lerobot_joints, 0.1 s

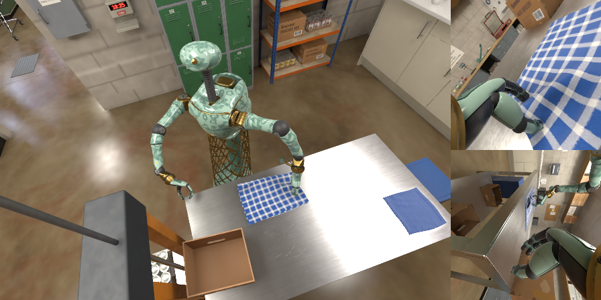R joints 96 5 28 56 -127 48 1, 500 36 50, 56 50 -66, -54 83 17, 32, tips 13 17 105, 18 62 106, 3 62 105. L joints 155 56 -74 100 -84 41 38, 198 522 15, 0 0 -100, -91 -42 0, 50, tips 13 -8 104, 18 -70 105, 4 -72 105. Torso joints 744. Camera 722 527 1122, -44 -34 -83, -46 88 -11
{"right_j1.pos": 96.2, "right_j2.pos": 5.1, "right_j3.pos": 28.2, "right_j4.pos": 56.1, "right_j5.pos": -127.3, "right_j6.pos": 48.1, "right_j7.pos": 1.4, "right_grip.pos": 40, "right_thumb_x.pos": 12.9, "right_thumb_y.pos": 17.1, "right_thumb_z.pos": 104.8, "right_index_x.pos": 17.8, "right_index_y.pos": 61.9, "right_index_z.pos": 105.6, "right_middle_x.pos": 3.2, "right_middle_y.pos": 61.9, "right_middle_z.pos": 105.3, "left_j1.pos": 154.8, "left_j2.pos": 56.5, "left_j3.pos": -73.9, "left_j4.pos": 99.7, "left_j5.pos": -83.8, "left_j6.pos": 41.2, "left_j7.pos": 37.7, "left_grip.pos": 62, "left_thumb_x.pos": 13.3, "left_thumb_y.pos": -8.1, "left_thumb_z.pos": 104.2, "left_index_x.pos": 18.0, "left_index_y.pos": -70.2, "left_index_z.pos": 105.3, "left_middle_x.pos": 4.0, "left_middle_y.pos": -71.9, "left_middle_z.pos": 105.0, "t1.pos": 744.4}

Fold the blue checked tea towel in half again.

{"right_j1.pos": 96.2, "right_j2.pos": 5.0, "right_j3.pos": 28.2, "right_j4.pos": 56.0, "right_j5.pos": -127.3, "right_j6.pos": 48.1, "right_j7.pos": 1.5, "right_grip.pos": 40, "right_thumb_x.pos": 12.8, "right_thumb_y.pos": 17.2, "right_thumb_z.pos": 104.7, "right_index_x.pos": 17.8, "right_index_y.pos": 61.9, "right_index_z.pos": 105.7, "right_middle_x.pos": 3.3, "right_middle_y.pos": 61.8, "right_middle_z.pos": 105.3, "left_j1.pos": 154.1, "left_j2.pos": 58.1, "left_j3.pos": -75.4, "left_j4.pos": 96.1, "left_j5.pos": -86.1, "left_j6.pos": 42.8, "left_j7.pos": 40.6, "left_grip.pos": 60, "left_thumb_x.pos": 12.8, "left_thumb_y.pos": -7.9, "left_thumb_z.pos": 104.8, "left_index_x.pos": 17.9, "left_index_y.pos": -69.4, "left_index_z.pos": 105.3, "left_middle_x.pos": 3.4, "left_middle_y.pos": -69.6, "left_middle_z.pos": 105.1, "t1.pos": 744.3}
